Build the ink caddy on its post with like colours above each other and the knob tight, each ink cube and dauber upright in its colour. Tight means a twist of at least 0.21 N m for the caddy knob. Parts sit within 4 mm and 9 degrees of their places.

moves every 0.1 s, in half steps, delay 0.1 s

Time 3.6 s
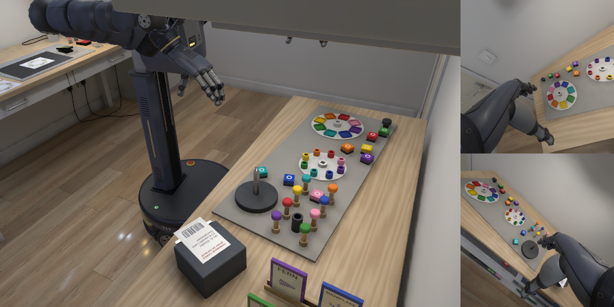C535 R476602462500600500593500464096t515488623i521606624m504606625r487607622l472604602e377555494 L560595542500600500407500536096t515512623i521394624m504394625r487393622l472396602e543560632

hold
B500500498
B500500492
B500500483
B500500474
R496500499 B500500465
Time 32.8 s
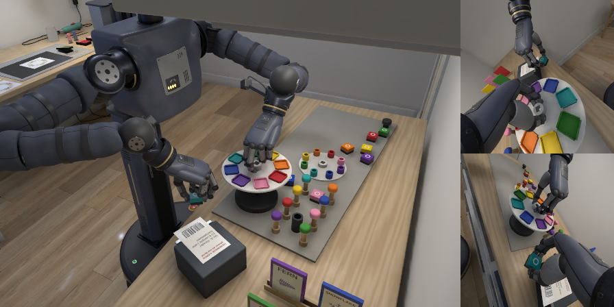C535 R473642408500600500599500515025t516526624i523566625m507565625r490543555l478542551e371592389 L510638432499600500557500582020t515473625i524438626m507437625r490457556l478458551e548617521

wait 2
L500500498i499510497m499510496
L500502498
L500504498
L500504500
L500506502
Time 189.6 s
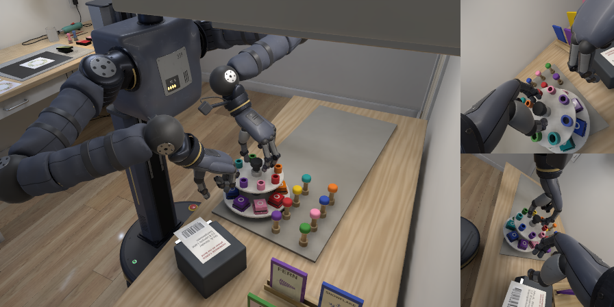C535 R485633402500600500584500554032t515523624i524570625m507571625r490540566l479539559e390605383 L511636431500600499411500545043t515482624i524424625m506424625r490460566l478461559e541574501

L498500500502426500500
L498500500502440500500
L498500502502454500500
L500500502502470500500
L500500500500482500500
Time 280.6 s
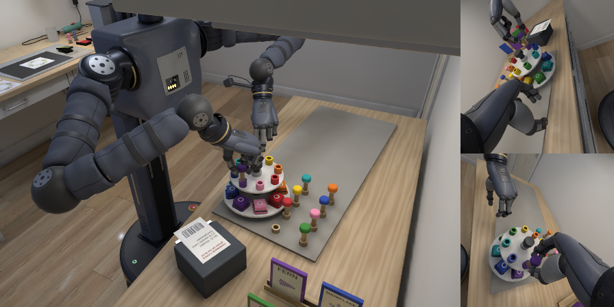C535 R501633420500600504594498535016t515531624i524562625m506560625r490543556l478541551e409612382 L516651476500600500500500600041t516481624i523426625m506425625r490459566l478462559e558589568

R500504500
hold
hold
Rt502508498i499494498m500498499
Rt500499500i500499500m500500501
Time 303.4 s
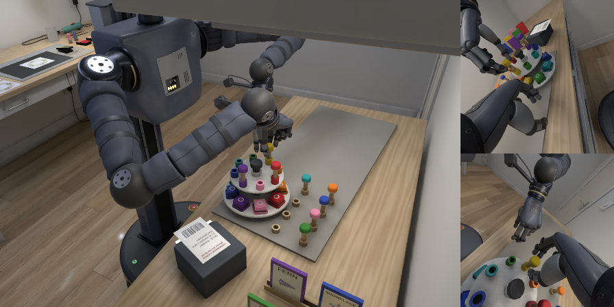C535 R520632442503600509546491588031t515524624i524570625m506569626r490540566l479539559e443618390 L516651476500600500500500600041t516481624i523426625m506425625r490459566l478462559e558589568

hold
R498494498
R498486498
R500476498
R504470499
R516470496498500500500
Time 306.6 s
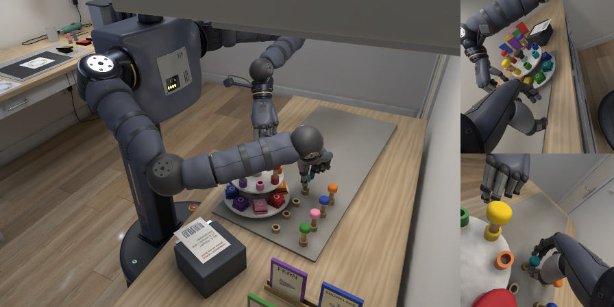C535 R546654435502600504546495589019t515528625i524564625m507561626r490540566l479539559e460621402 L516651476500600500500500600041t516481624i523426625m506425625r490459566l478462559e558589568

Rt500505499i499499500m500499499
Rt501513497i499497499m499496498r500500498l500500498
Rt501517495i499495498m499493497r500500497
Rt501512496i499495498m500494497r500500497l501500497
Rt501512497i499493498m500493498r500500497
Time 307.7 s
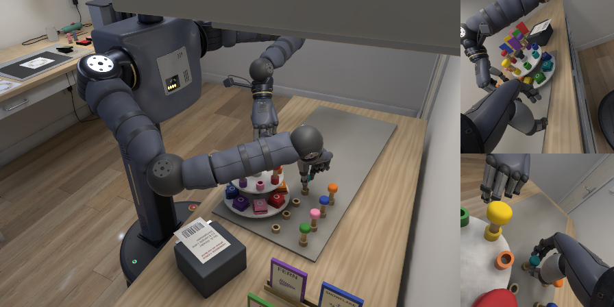C535 R546654435502600504546495589017t515530624i524564625m506560625r490540559l479540554e460620402 L516651476500600500500500600041t516481624i523426625m506425625r490459566l478462559e558589568

R500474500t501515496l500501498
R498464502
R495452503t501516495m500493497r500501499l500501499
R490444502
R488428501i499491497r499502499
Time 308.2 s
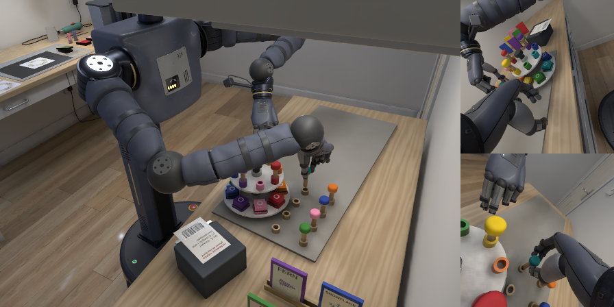C535 R545645436502600504546496589017t515531624i524564626m506560625r490541557l478541551e460616400 L516651476500600500500500600041t516481624i523426625m506425625r490459566l478462559e558589568

R485416506
R485410506t501516495e505456485
R482412502i498490497e503454485
R471416500t502516495
R459422501
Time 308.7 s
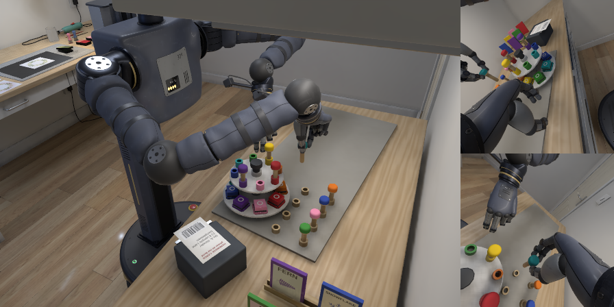C535 R541623436502600504546495589015t514531624i525564625m506559624r490543556l478542551e461606396 L516651476500600500500500600041t516481624i523426625m506425625r490459566l478462559e558589568

R441446503
R425468505
R415488507
R413494508
R416500509
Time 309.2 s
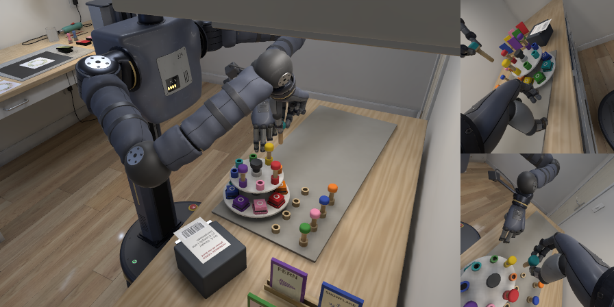C535 R522612438502600504546496589015t514532624i525564625m506559624r490543556l478542551e449606389 L516651476500600500500500600041t516481624i523426625m506425625r490459566l478462559e558589568

R420504510
R425506511502500502500
R430508510e443508482
R448520506e452510486
R468532503t503516495i497489497m500495499e464516494
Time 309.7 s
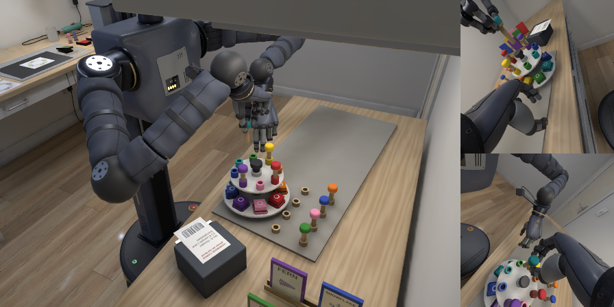C535 R502614440502600504546495588015t514532624i525564625m506559624r490543556l478542551e434610384 L516651476500600500500500600041t516481624i523426625m506425625r490459566l478462559e558589568

R486536503
R497532503
R498532502
R500530500
R500524500
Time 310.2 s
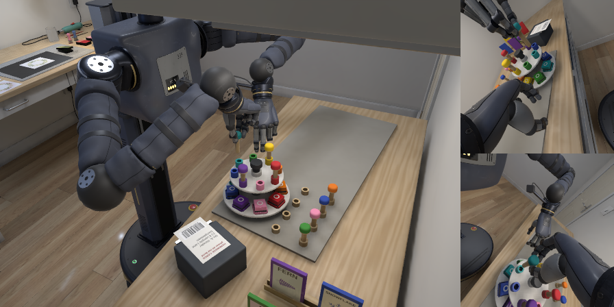C535 R500623441502600505546495588015t516531624i523565626m506558625r490543556l478542551e429614384 L516651476500600500499500600041t516481624i523426625m506425625r490459566l478462559e558589568

R500518500
hold
hold
hold
R502500500
R503502497500500502500
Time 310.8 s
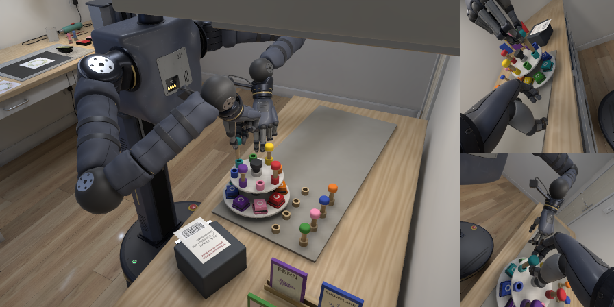C535 R500626441502600505546495588015t516531624i523565626m506558625r490543556l478542551e428615384 L516651476500600500500500600041t516481624i523426625m506425625r490459566l478462559e559589568

R505504497
R505504497498498502500
R503504497498500502500
R504502499
hold
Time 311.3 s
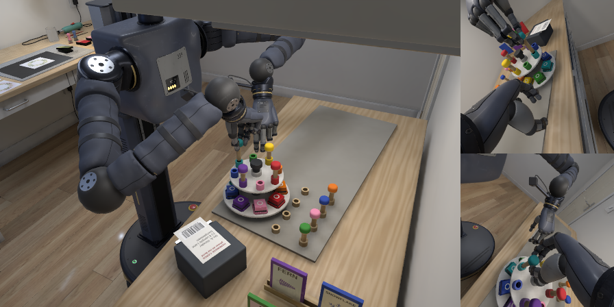C535 R501627440500600504546496589015t516531624i523565626m506558625r490543556l478542551e430616385 L516651476500600500500500600041t516481624i523426625m506425625r490459566l478462559e558589568

R500500500
Rt500516495i499488496m500497498
hold
hold
R500502502
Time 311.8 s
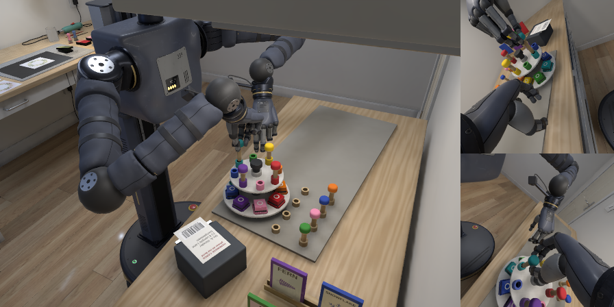C535 R501627440500600504546496589015t514532624i524564626m506559625r490543556l478542551e430616385 L516651476500600500500500600041t516481624i523426625m506425625r490459566l478462559e559589568

R500506502500500502500
R498508502
R498508500
hold
R500502502t503516495
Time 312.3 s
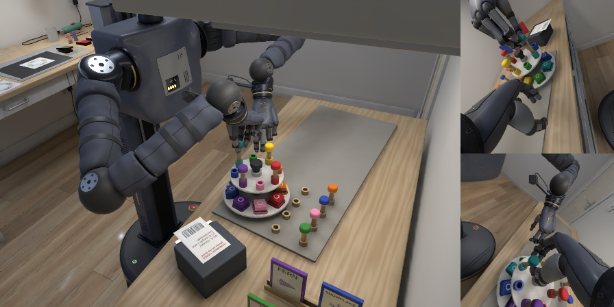C535 R501628440499600505546496589015t514532624i525564626m506559625r490543556l478542551e429616385 L516651476500600500500500600041t516481624i523426625m506425625r490459566l478462559e559589568

R500502502
hold
hold
hold
R502502500
R502506498
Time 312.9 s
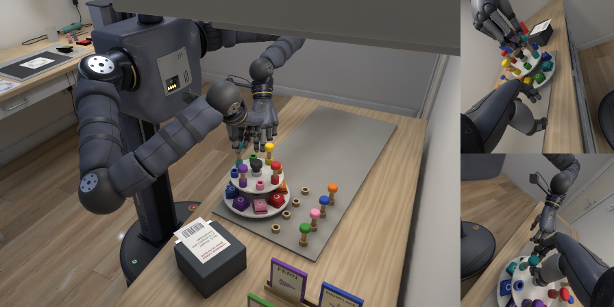C535 R501629440499600505546496589015t514532624i525564626m506559625r490543556l478542551e429617385 L516651476500600500500500600041t516481624i523426625m506425625r490459566l478462559e559589568

R500510498
R500512500500500502500
R500510500
R500508500t504516495i497488496
hold
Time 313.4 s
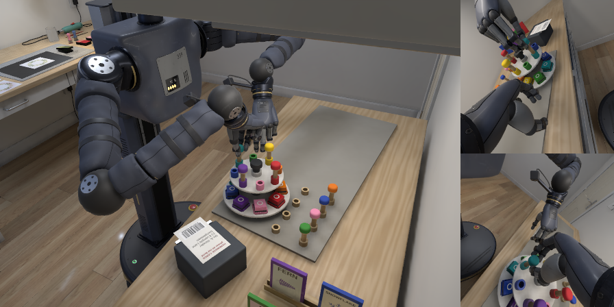C535 R501631440498600505546497589015t514532624i525564626m506559625r490543556l478542551e429618385 L516651476500600500500500600041t516481624i523426625m506425625r490459566l478462559e559589568

hold
hold
R500500500
Rt501511497i499491497m500498500
Rt500503499i500497499m500499500
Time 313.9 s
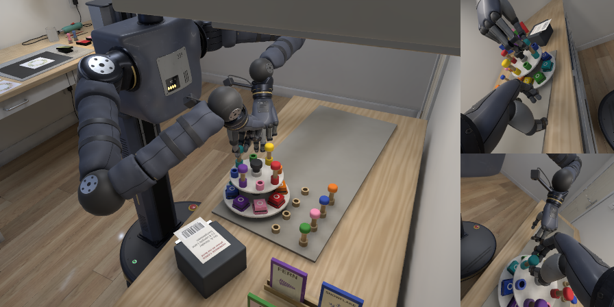C535 R501632440498600505546497589015t516531624i524564626m506558624r490543556l478542551e429618385 L516651476500600500500500600041t516481624i523426625m506425625r490459566l478462559e559589568

Rt500499500i500501500m500501500
Rt500498500i499502500m500502500
Rt500497500i499503500m500504500
Rt500496500i500504500m500506500
Rt500495500i500504500m500508500r500498503l501498503
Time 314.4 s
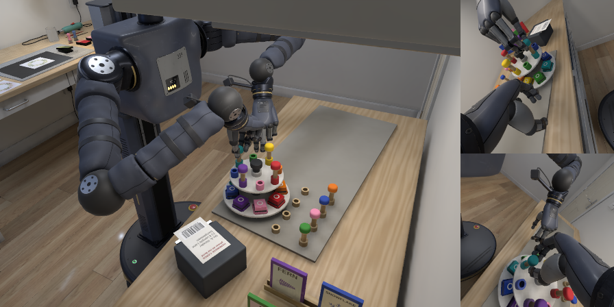C535 R501632440498600505546497589021t516528624i523567626m506561625r490543556l478542551e429618385 L516651476500600500500500600041t516481624i523426625m506425625r490459566l478462559e559589568

Ri500502500m500507500r500498506l500498505
Rr500499504l500499504
Ri500499500r500500502l500500502
Rr500500502l500500502
hold
Rr500500502
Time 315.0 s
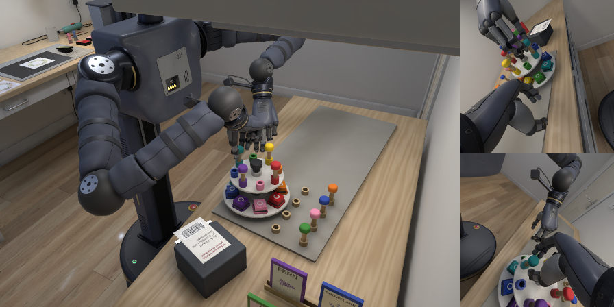C535 R501632440498600505546497589031t515524624i523569626m506569625r490541563l478540557e429618385 L516651476500600500500500600041t516481624i523426625m506425625r490459566l478462559e559589568

Rr500500502l501500502
Rr500500502
Rr500500502
R498494500r500500502l500500501
R498486500
R500476500
R503470497500498500500
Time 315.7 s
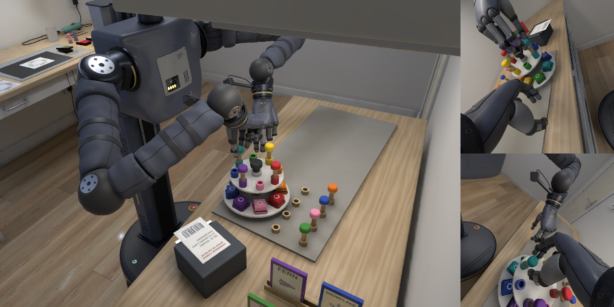C535 R501629440498600505546497589031t516524624i524569626m506569625r490540566l479539559e430617385 L516651476500600500500500600041t516481624i523426625m506425625r490459566l478462559e559589568

R511472483500496500500
R521480468500492498500
R536488451500488498500
R547494438500486498500
R551498429500484498500t499500500
